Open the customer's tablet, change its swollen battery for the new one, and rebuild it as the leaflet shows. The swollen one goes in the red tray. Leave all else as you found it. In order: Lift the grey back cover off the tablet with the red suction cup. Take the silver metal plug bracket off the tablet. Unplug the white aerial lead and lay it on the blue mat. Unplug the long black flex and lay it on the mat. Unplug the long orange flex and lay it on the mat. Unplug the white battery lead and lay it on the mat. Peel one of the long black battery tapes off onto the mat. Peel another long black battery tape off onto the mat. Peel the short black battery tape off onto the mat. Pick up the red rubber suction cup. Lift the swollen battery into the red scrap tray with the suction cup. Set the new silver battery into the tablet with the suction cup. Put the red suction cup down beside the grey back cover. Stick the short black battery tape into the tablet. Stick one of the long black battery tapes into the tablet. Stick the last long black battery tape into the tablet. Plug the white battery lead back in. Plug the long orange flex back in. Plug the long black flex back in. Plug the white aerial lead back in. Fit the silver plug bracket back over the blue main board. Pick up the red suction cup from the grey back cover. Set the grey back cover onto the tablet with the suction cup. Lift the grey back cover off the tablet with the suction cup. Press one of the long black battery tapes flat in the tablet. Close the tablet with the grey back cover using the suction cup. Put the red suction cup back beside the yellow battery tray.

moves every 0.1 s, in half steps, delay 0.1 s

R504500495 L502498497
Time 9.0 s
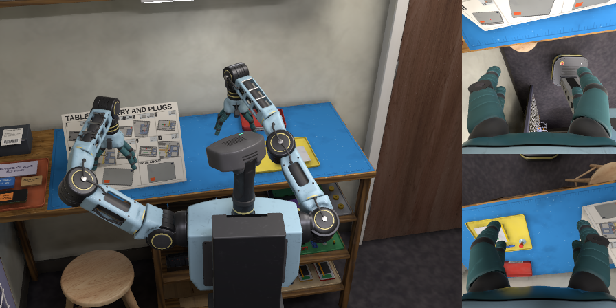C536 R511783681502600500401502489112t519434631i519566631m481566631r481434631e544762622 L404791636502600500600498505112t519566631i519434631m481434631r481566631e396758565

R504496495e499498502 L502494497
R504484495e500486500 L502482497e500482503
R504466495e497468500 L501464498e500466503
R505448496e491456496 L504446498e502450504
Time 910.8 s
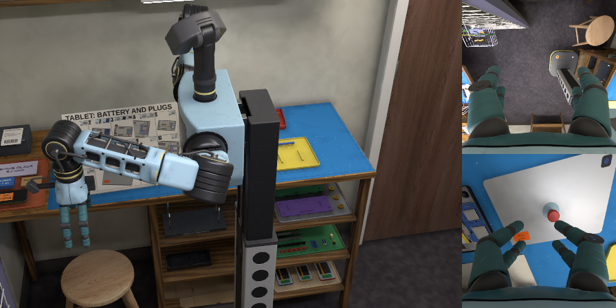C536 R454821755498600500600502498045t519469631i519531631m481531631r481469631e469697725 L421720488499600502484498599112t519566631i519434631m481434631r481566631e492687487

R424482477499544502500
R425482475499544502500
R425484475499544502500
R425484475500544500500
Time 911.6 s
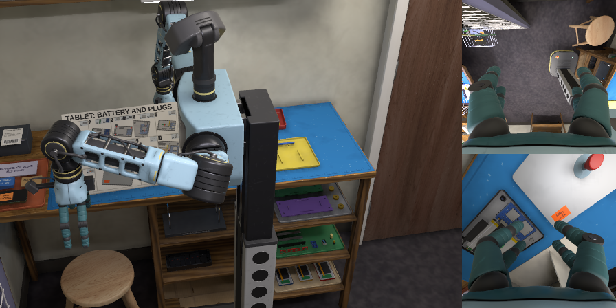C536 R431816749498600501588502453045t519469631i519531631m481531631r481469631e452693720 L421720488499600502484498599112t519566631i519434631m481434631r481566631e492687487

R431496475499544502500
R431498475499544504500
R432498473499544504500
R431498475499544504500
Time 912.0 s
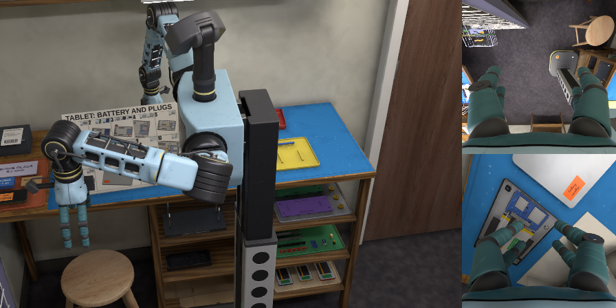C536 R420816746497600501573503432045t519469631i519531631m481531631r481469631e443693716 L421720488499600502484498599112t519566631i519434631m481434631r481566631e492687487

R432498473499544502500
R434500474499544502500
R435500476499542502500
R439500478498540503500
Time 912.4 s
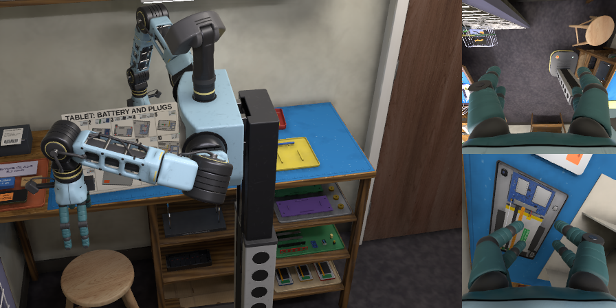C536 R409816743497600501554503416045t519469631i519531631m481531631r481469631e435694712 L421720488499600502484498599112t519566631i519434631m481434631r481566631e492687487

R443498479498538503500
R449498481498532503500
R459498484499526502500
R474498488
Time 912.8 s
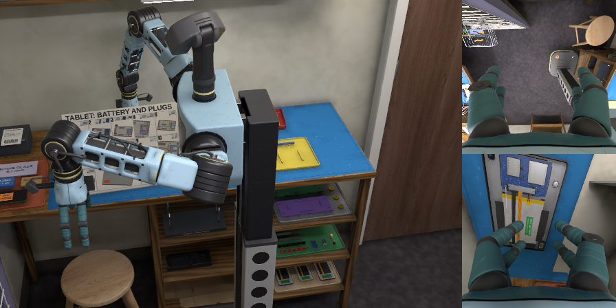C536 R401816740496600501536502407045t519469631i519531631m481531631r481469631e430695709 L421720488499600502484498599112t519566631i519434631m481434631r481566631e492687487

hold
hold
hold
hold
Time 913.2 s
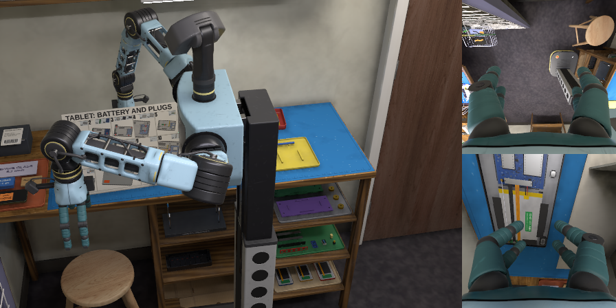C536 R399816739496600501534502406045t519469631i519531631m481531631r481469631e429696708 L421720488499600502484498599112t519566631i519434631m481434631r481566631e492687487

hold
R502502501
R502510501e495512496 L503510500e497510500
R503526500e495528496 L503526500e499526502
R503544500e497544498 L503546500e498544499
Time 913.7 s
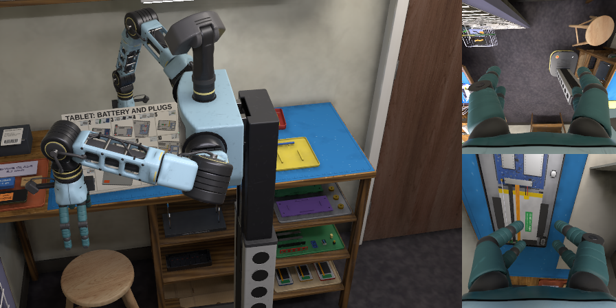C536 R399817739496600501534502406045t519469631i519531631m481531631r481469631e428697708 L421721488499600502484498599112t519566631i519434631m481434631r481566631e492688486

R501556498e497556500 L503558500e498554499
R500560500e499560502 L503560500e498556499
R500552500e500554500 L503552500e499552502
R503534500e501538498 L503534500e498538503
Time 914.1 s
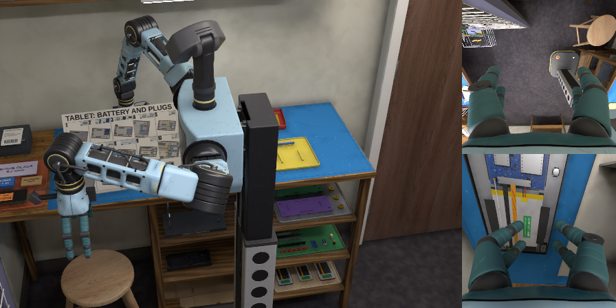C536 R399826739496600501534502406045t519469631i519531631m481531631r481469631e428707708 L421730488500600502484498599112t519566631i519434631m481434631r481566631e492697486

Re501518496
R503504500
hold
R503500500500502500500
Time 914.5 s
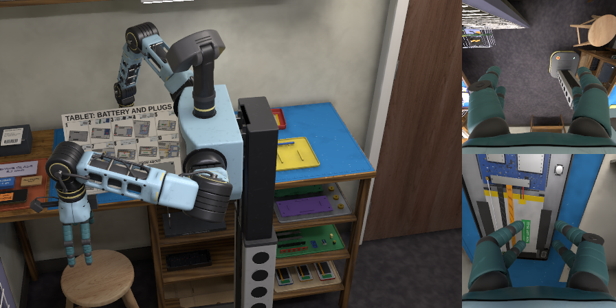C536 R399829739496600501534502406045t519469631i519531631m481531631r481469631e428709707 L421733488499600502484498599112t519566631i519434631m481434631r481566631e492700487

hold
hold
Rt500499500m500501500r500499500
Rt500493502i500506502m500506501r500494502
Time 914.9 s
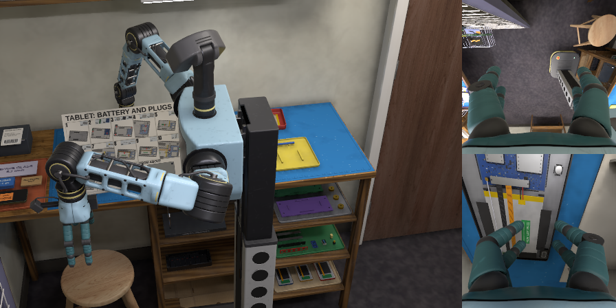C536 R399829739496600501533502406045t519469631i519531631m481531631r481469631e428709707 L421733488500600502484498599112t519566631i519434631m481434631r481566631e492700487

Rt500482503i500518503m500518502r500482503
Rt500472501i500529501m500528501r500472501
Rt500473498i500529498m500529498r500471498
Rt500482497
